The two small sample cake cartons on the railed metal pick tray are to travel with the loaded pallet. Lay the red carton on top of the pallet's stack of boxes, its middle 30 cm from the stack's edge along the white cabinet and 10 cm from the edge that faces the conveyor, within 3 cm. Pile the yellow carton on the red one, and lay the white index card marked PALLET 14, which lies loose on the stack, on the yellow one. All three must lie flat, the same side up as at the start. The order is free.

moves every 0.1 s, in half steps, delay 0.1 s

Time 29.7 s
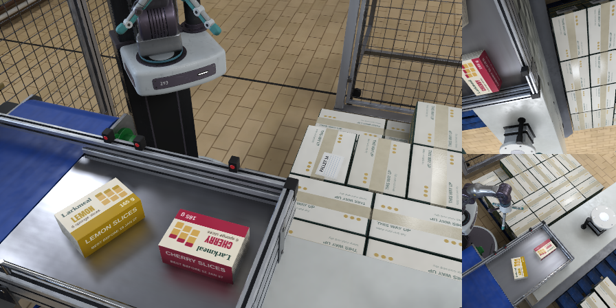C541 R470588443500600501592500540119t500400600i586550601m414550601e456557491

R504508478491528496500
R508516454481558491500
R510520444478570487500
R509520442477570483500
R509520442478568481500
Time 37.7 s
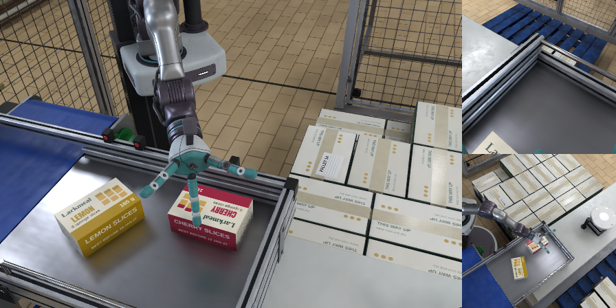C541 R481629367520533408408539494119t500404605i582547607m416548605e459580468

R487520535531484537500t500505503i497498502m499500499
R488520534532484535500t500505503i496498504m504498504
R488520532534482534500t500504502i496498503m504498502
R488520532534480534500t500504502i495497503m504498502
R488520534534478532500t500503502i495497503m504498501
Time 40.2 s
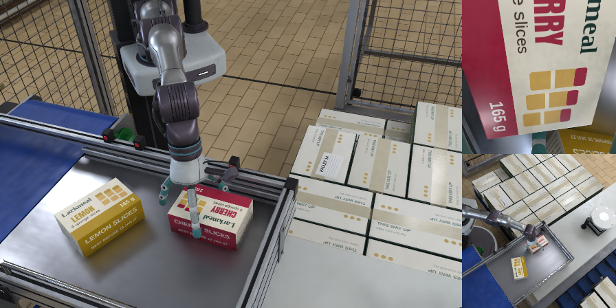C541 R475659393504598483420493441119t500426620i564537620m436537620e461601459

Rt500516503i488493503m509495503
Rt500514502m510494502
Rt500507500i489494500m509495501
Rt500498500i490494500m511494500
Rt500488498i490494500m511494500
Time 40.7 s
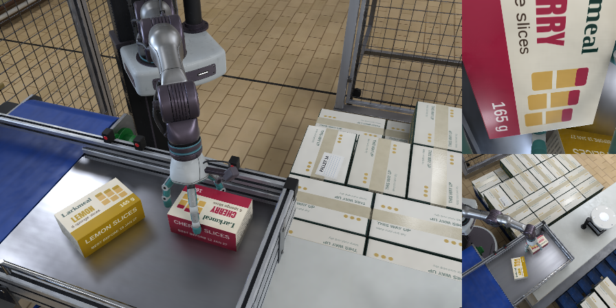C541 R475659393504598483420493441106t500440623i551529623m447530623e461600459

Ri502501500m511494500
Rm511494500
Rt500502501i498499500m501499500
Rt500514503i487492500m507496500
Rt500512502i496498500m504498500
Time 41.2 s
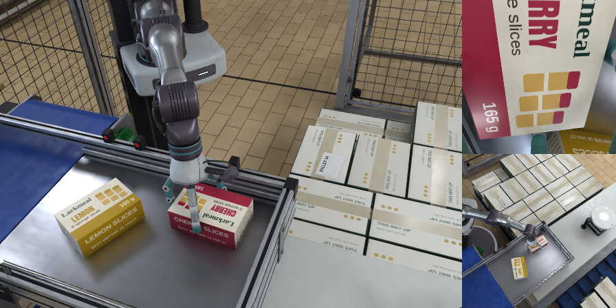C541 R475659393504598483420493441101t500430622i548528623m460523623e461600459

Rt500515501
Rt500506501i495497500m504498500
Rt500510502i483490500m512493499
Rt500515502i473484498m520489496
Rt500518502i472484497m521489496
Ri473485497m520490496
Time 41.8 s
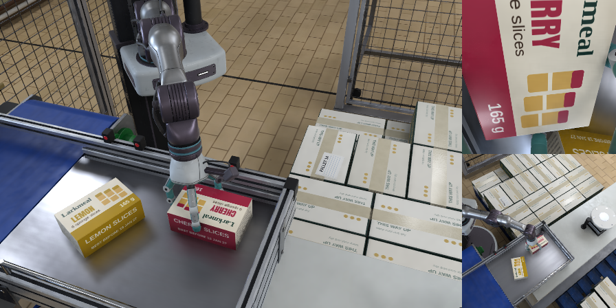C541 R475659393504598483420493441090t500439623i545526623m464521623e461600459

Ri475486497m520490496
Ri476487498m520491496
Ri476487498m521491496
Ri476487498m521491496
Ri475487498m521492496
Ri475487498m521492496
Ri475487498m521492496
R499496502t501517502i475487498m521493496
R499480504t501517502i475487498m522493496
R498462507t501517502i475487498m522493496
R496452509t501517502i475487498m522493496
R495446512t501518502i476488498m518496497
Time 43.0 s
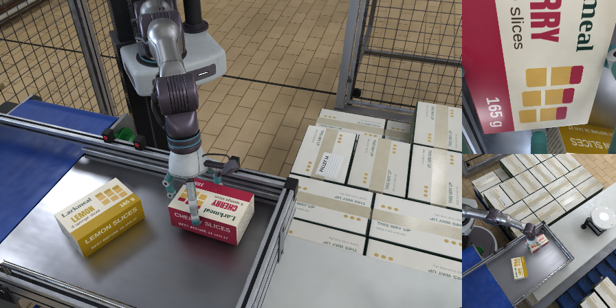C541 R475654394504598483420493441087t500439623i545526623m467519623e460598460

R494434516t501518502i475487498m517497497
R496424522t501517502i475487498m518497497
R502420532500498500500t501517502i476487498m518497497
R513424542500494500500t501517502i476487498m518497497
R540448558500486500500t501517502i476487498m518497497
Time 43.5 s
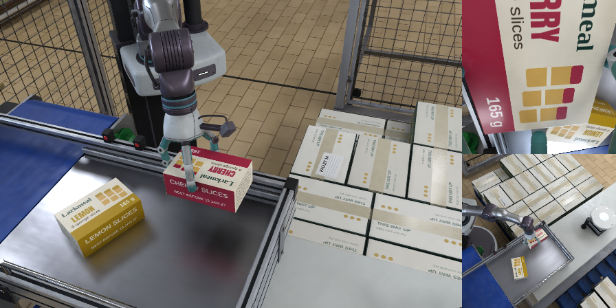C541 R475636399504598483420493440087t500439623i545526623m467519623e460587464

R568476569500480500500t501517502m518498497
R581492578500476500500t501517502m518498497
R580498582500476500500t501517502m518498497
R577502585500474500500t502516502m517498497
R573508586500474500500t502516502m517498497
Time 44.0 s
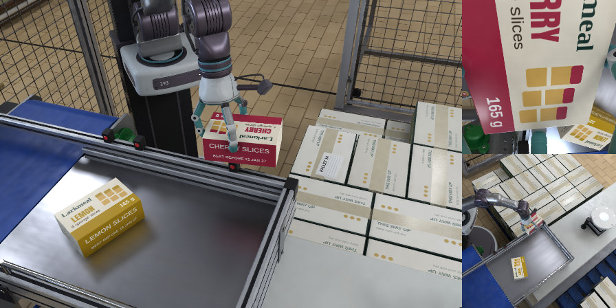C541 R493631418507598483434492426087t500439623i545526623m467519623e466570478

R568532575502476499500t502516502m517499497
R562560562502480499500t502516502m517499497
R557580551500482500500t502516502m517499497
R554588546500482500500t502516502m517499497
R551590544500482500500t502516502m517500497
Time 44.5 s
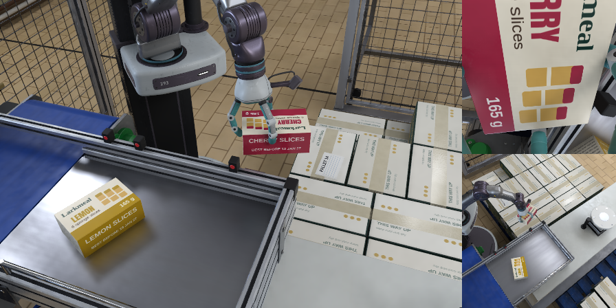C541 R509645434510598485450492414087t500439623i545526623m467519623e473566486

R549590545500484500500t502516502i477486498m517500497
R547590545499484498500t502516502i477486498m517500497
R545592546499482498500t502516502i477486498m517500497
R546592548499482498500t502516502i477486498m517501497
R545590550499484498500t502516502i477485498m517501497
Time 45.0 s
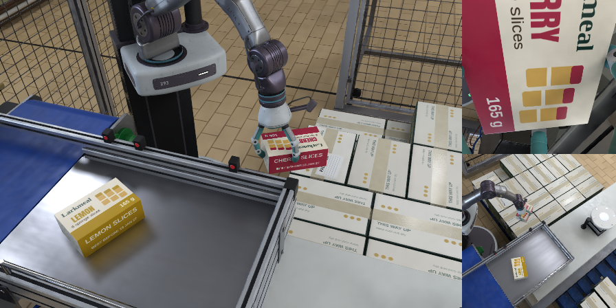C541 R522670445512598487464492407087t500439623i545526623m467519623e484575485

R541590551500484500500t502516502i477485498m517501497
R539592552500482500500t502516502i477485498m517501497
R539592554499482498500t502516502i477485498m517501497
R537592554499482498500t502516502i477485498m517501497
R535592555499484498500t502516502i477485498m517501497
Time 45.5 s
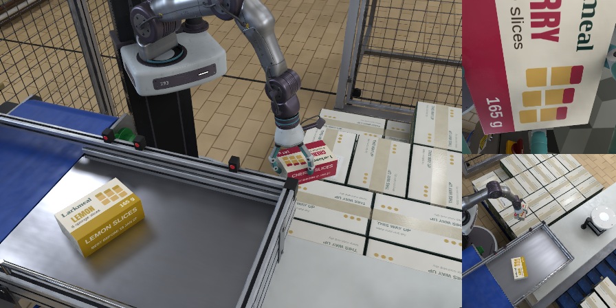C541 R533694458513599489479492403087t500439623i545526623m467519623e497590486

R533592555499484498500t502516502i477485498m517501497
R532590558499482498500t502516502i477485498m517501498
R530590558499482498500t502516502i478485498m517501498
R528592559499484498500t502516502i478485498m517501498
R526592559499484498500t502516502i478485498m517501497
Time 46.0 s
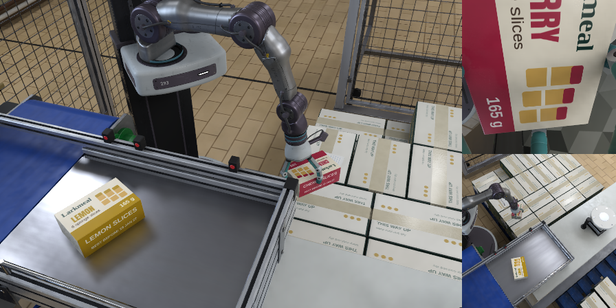C541 R542719472515599491495492400087t500439623i545526623m466519623e508610491

R522592560499482498500t502516502i478485498m517501497
R522592560499482498500t502516502i478484498m517501497
R520592561499484498500t502516502i478484498m517501498
R518586559499484498500t502516502i478484498m517501498
R510554539t502516502i478484498m517501498
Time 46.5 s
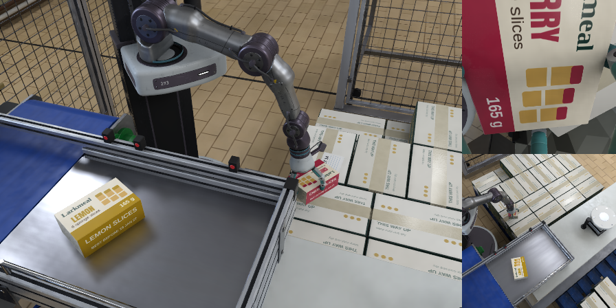C541 R548744488516598493510492401087t500439623i545526623m467519623e512635501

Rt502516502i478484498m517501498
R499500504t502516502i478484498m517501498
Rt502516502i478484498m517501498
R500500500t502516502i478484498m517501497
R500508500t502516502i478484498m517501497e500514500
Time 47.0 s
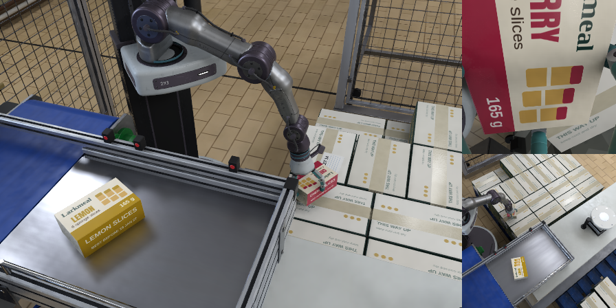C541 R549748491517598494513492401087t500439623i545526623m466519623e511643505

R498524501t502516502i478484498m517501497e500526500
R498534501t502516502i478484498m517501498e501536502
R500530500t502516502i478484498m516501498e500534500
R500518500t502516502i478483498m516501498e500522500
Rt502516502i478483498m517501498
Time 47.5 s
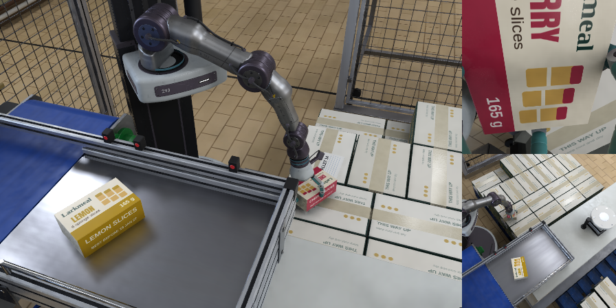C541 R549756491517598494513492401087t500439623i545526623m466519623e511650505

Rt502516502i478483498m517501498
Rt502516502i478483498m517501498
Rt502516502i479483498m517501498
Rt502516502i479483498m517501498
R498500501t502516502i479483498m517501498
R499504502t502516502i479483498m516501498
R499508502t502516502i479483498m516501497
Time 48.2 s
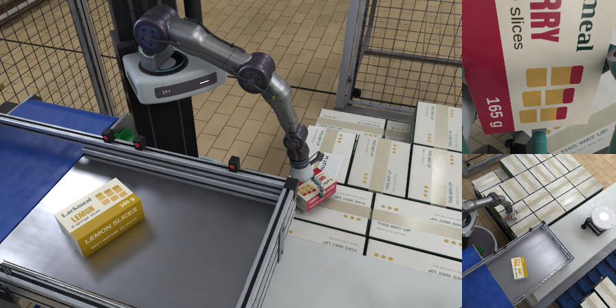C541 R549757491517598494513492401087t500439623i545526623m466519623e511651505

R496508501t502516502i479483498m516501497
R498508501t502516502i479483498m516501498
R498508501t502516502i479483498m516501498
R498508501t502516502i479483498m516501498
R498508501t502516502i479482498m516501498
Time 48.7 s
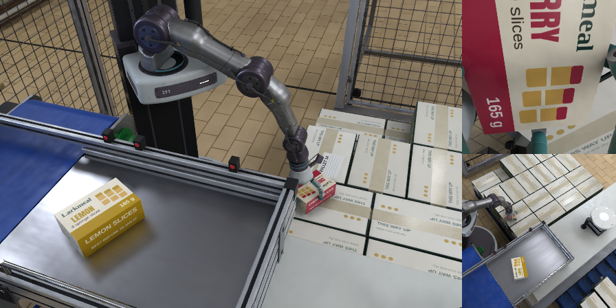C541 R549759491517598494513492401087t500439623i545526623m466519623e510654505

R498510501t502516502i479482498m516501498
R498496501t502516502i479482498m516501498
Rt502516502i479482498m516502498
Rt502516502i479482498m516502498
Rt502516502i479482498m516502498
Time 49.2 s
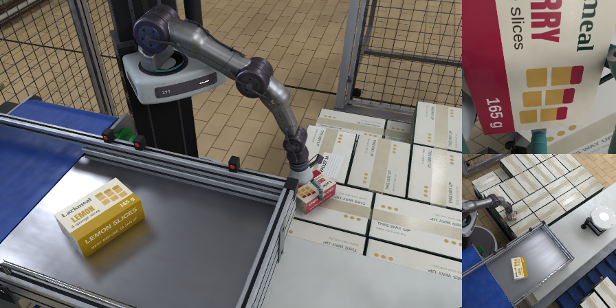C541 R549759491517598494513492401087t500439623i545526623m466519623e510655506

Rt502516502i479482498m516502498
Rt502516502i479482498m516502498
Rt501510502i487489500m510500499
Rt500502500i498498500m502500500
Rt500498500i502501500m498501500
Rt500496500i503502500m497502500
Rt500494500i506503500m490506500
Rt500486496i517510497m474515499
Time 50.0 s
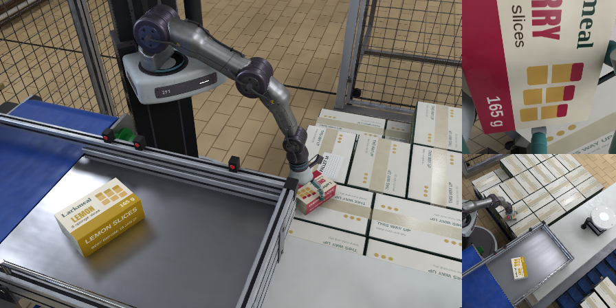C541 R549759491517598494513492401094t500436623i548528623m464521623e510655505

Rt500487495i517510496m475515498
R498500501t500495498i509505498
Rt500501501
Rt500504502
Rt500503502
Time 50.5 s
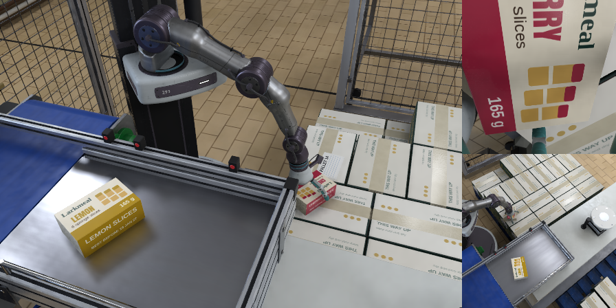C541 R549759491517598494513492401119t500425620i563536621m438536621e510655505

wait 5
R499498498
hold
hold
R498478499
R498460499
R499452498
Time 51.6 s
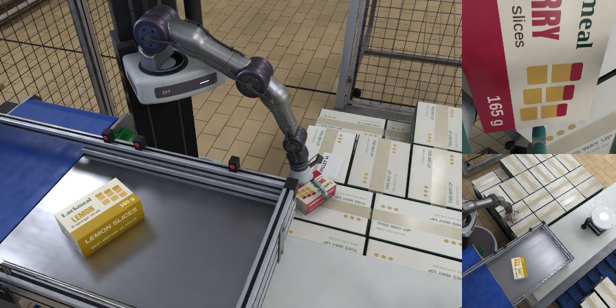C541 R549757491517598494513491401119t500428622i563536621m438536621e512650505

R498454501
R498470501
hold
hold
hold
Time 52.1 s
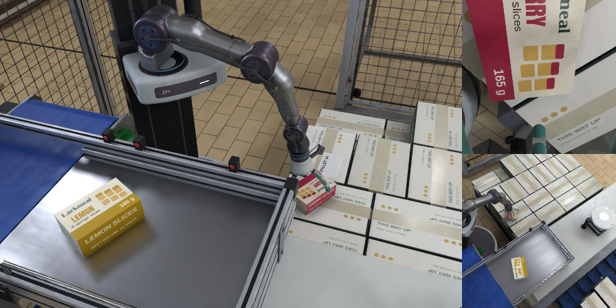C541 R549749491517598494513491401119t500428622i563536621m438536621e513643504

R498494499
R498480499e500484500
R498464499e498468501
R498456501e498462501
R498460501e501464502
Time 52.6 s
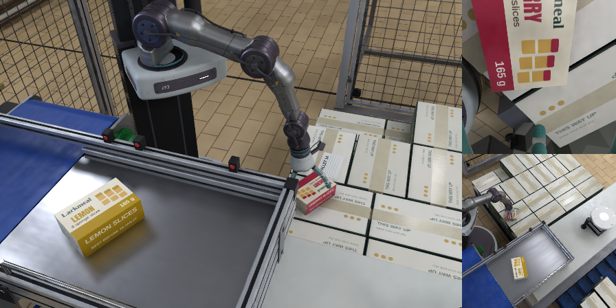C541 R549744491517598494513492401119t500428622i563536621m438536621e513639504

R499472498e500476500
R499488498
hold
hold
hold
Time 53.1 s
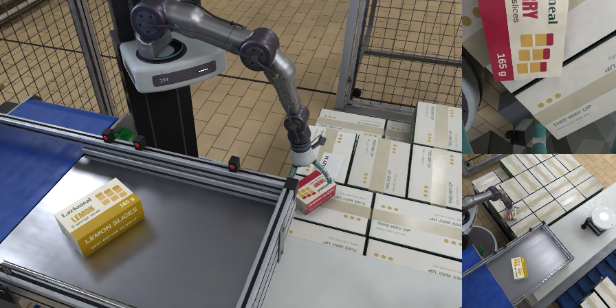C541 R549740491517598494513492401119t500428622i563536621m438536621e513633504

R488464472501504502500
R481430443501510502500
R476414432501514502500
R471414431501514502500
R469414432501512502500
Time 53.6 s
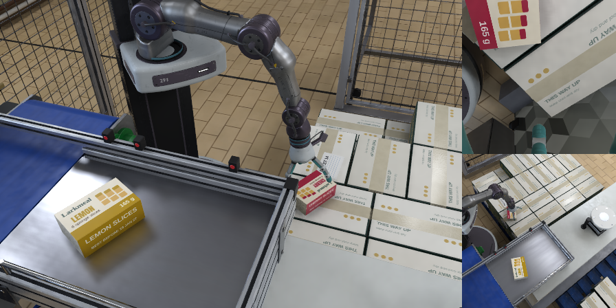C541 R545726481515599492505492401119t500428622i563536621m438536621e512621498

R467416432501512502500
R463416433501514502500
R462414434501514502500
R460414434501514504500
R458416437501514504500t500499499i501500500m499501500
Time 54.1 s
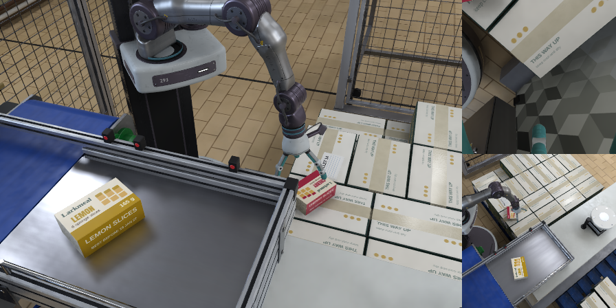C541 R537704464513599491494491401119t500428622i563536621m438536621e505601488

R454416438501514502500
R453416440501512502500
R451416443501512502500
R450416443501514502500
R448416446502514501500
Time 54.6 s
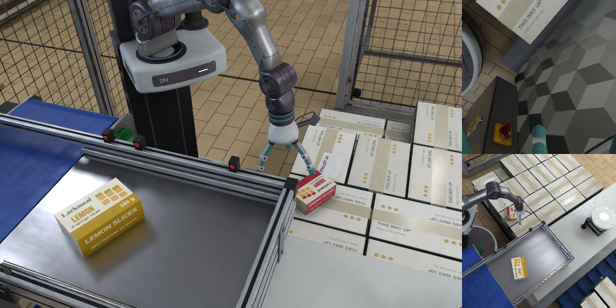C541 R525682449510599490482492402119t500427621i563537621m437537621e493585483

R446418446502514501500
R445418449502512501500
R443416449501512502500
R439420450501514502500
R435424449502514501500t500499499i501500499m499501499
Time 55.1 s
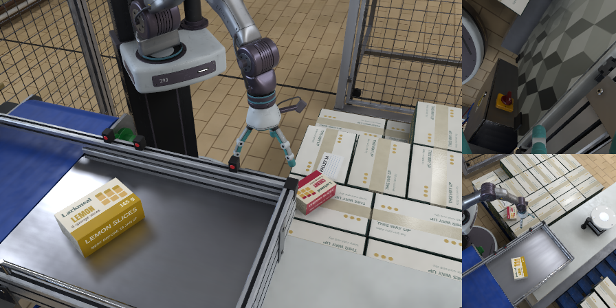C541 R510658434507599490469492405119t500427621i563537621m437536621e478572481

R430434446502516501500
R422446442502516501500
R416462440502518501500
R409476439501518502500
R405490440501518502500
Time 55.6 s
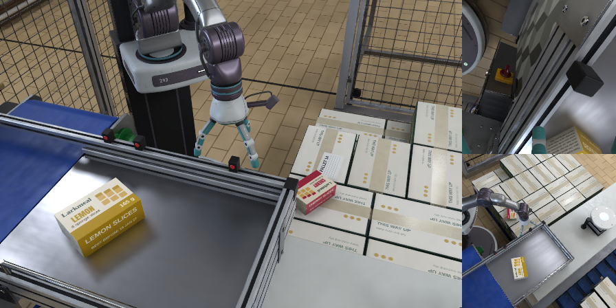C541 R492645421504599491456493410119t500426620i564537620m436537620e469571477

R402496443501518502500
R399500446502520501500
R398500451501518502500
R395500458500518500500
R393498464500518500500
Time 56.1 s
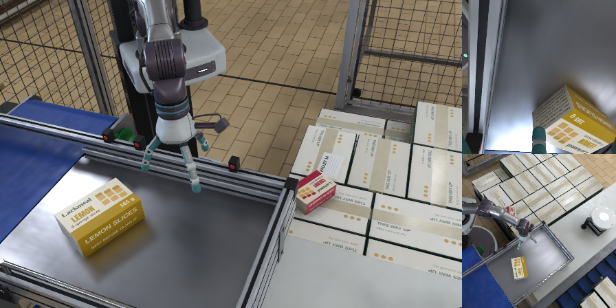C541 R466645407501600492442494419119t500426620i564537620m436537620e457577468

R392500469502518499500
R391500473502518499500
R392506477502516499500
R402508481500514500500
R439506489500510500500
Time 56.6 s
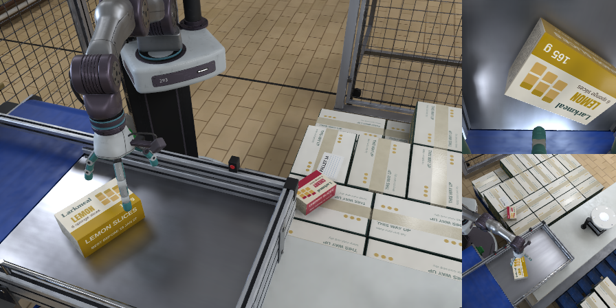C541 R438645400500600494430495429119t500426620i564537620m436537620e443588461

R477502498
hold
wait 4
R501500502
hold
R501498502
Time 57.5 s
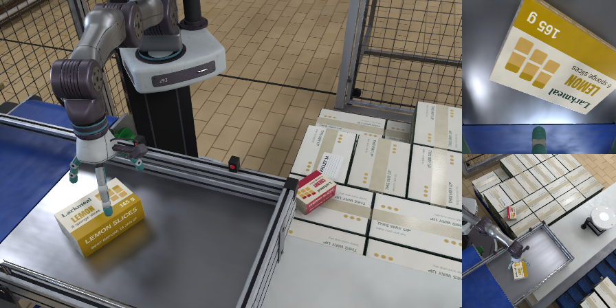C541 R433646399499600494427495431119t500426620i564537620m436537620e439593459

hold
hold
R498526499502500499500
R495552495504498499500
R495558495
R498548499
